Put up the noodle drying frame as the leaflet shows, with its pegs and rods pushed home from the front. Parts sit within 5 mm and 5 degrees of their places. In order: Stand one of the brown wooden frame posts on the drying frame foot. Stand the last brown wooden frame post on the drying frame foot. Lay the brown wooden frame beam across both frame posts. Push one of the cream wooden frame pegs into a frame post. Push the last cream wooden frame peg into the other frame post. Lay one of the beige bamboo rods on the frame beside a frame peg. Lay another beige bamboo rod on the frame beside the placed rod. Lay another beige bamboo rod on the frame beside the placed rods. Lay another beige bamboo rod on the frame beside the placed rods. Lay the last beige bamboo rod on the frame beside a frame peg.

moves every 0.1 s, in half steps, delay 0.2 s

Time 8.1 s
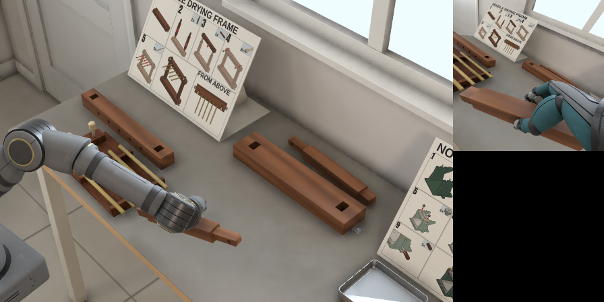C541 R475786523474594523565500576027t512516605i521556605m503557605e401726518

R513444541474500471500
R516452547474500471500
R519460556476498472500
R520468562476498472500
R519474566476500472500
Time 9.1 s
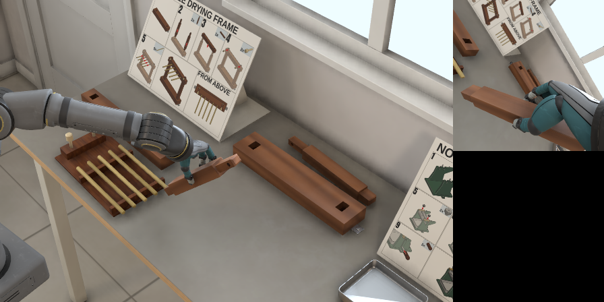C541 R483771543514598489565500576027t514516605i521556605m503557605e385716529

R519480566474500471500
R519480566476500472500
R519480566476500472500t500540482m501489495
R519480566476500472500
R521482567477500470500
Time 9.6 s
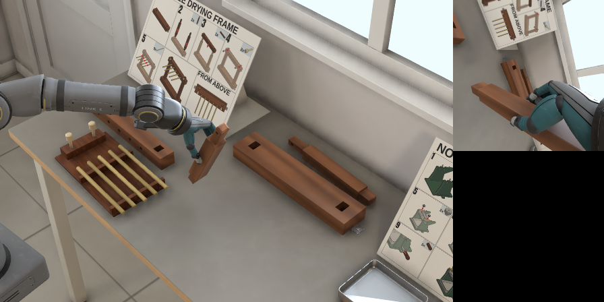C541 R488767555532590472565501576026t519516604i517556605m503555604e381717536

R521482567477500470500t498540483i500474489
R521482567477500470500
R519482566476500472500
R518484560478498474500
R515486553480498476500t498540483
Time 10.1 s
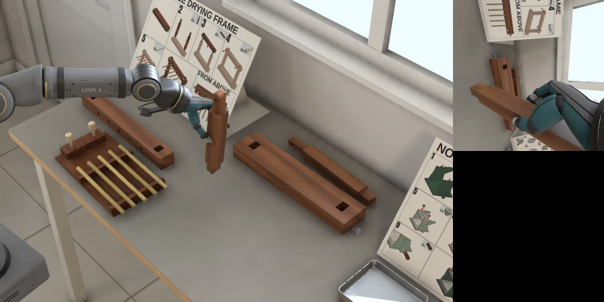C541 R493763568549576458565500576027t517517605i516557605m503555605e379722547

R513488541485500481500
R509492530488500486500
R506494515
Rt501539483m502486495
hold
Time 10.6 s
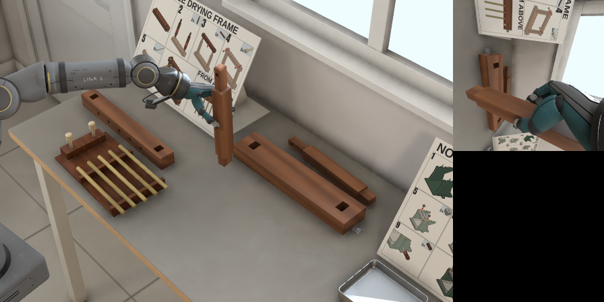C541 R495761576558565451565500576027t513517604i516557605m503557605e378728555

hold
hold
hold
hold
R500498498
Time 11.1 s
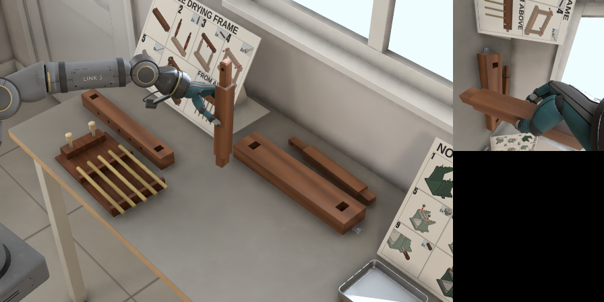C541 R495761577559564450565500576027t510517604i517556605m505558606e378728555

hold
Rt506539483
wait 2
B502497499
B507490496
R504500499t507539483 B515478492
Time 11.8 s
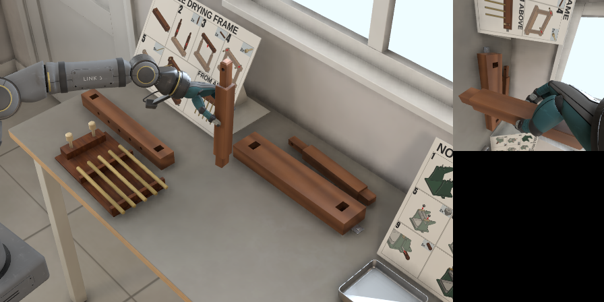C541 R496761576558564450565500576027t510517604i517556605m505558606e379728555

R507502497 B522467488
B529457485
B533450482
B536445480
B537444480
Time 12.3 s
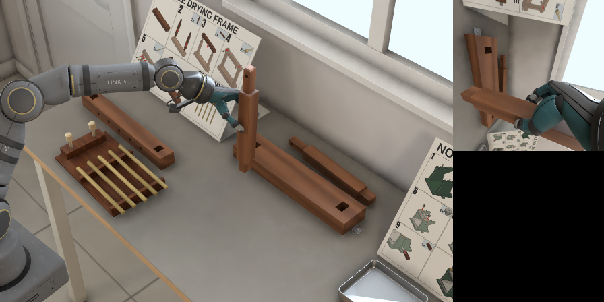C541 R516761568557564448567500574027t512517604i517556605m505557606e402728551

B536446480
B533450482
B528457484
B523466488
B515477492
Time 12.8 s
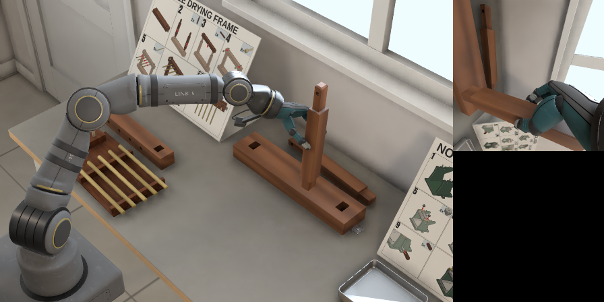C541 R552761552553564445572500569027t512517604i517556605m505557606e436728542

B507489496
hold
hold
Rt506539482m499485493
hold
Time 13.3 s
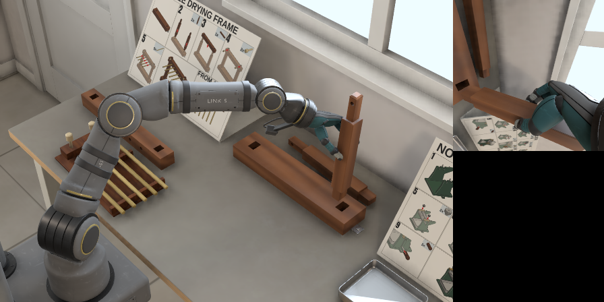C541 R562761547552564443574500568027t512517604i517556605m505557606e443728540

hold
hold
R500502500
R502504500
R504510503
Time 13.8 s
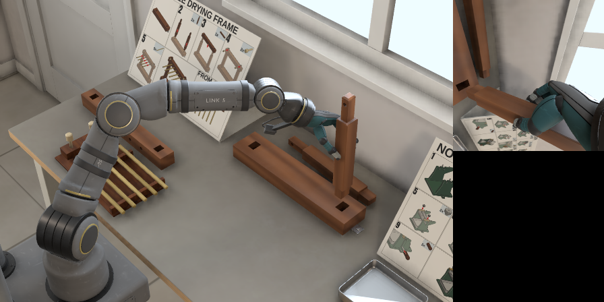C541 R562761547552564443574500568027t515517604i516557606m503556605e443728540

R506514503
R508518503
R508520503500500498500
R508522503t502539483m501486495
R507522505
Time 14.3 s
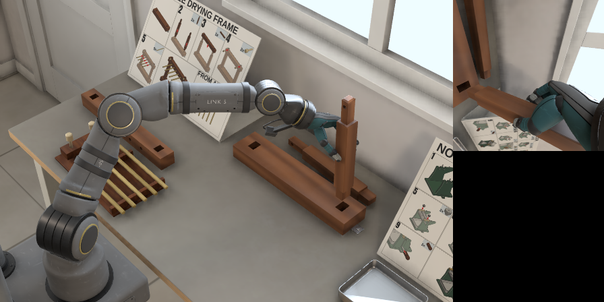C541 R563763547552564443574500568027t515517604i516557606m503556605e444730541

R507520505
R508516503502500498500
R506514503
R504510501t501539483
hold
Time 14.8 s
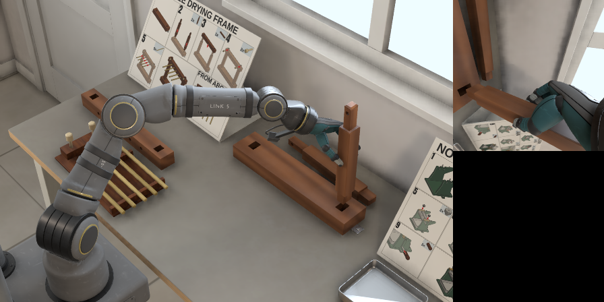C541 R565768548553564444574499568027t515517604i516557606m503556605e445731542

hold
hold
hold
Rt500534487i501477491m500488495
Rt499530490i501480493m500489496
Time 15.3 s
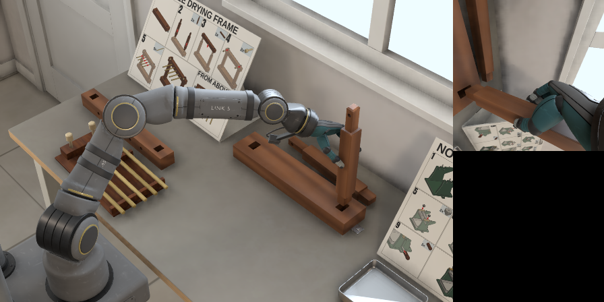C541 R565769548553564444574498568027t514517604i516557606m503557605e445732542

Rt499528491i499482494m500490496
Rt501526492i496485495
Rt503525493i498486495
Rt503523494i499486496m501490497
Ri499487496
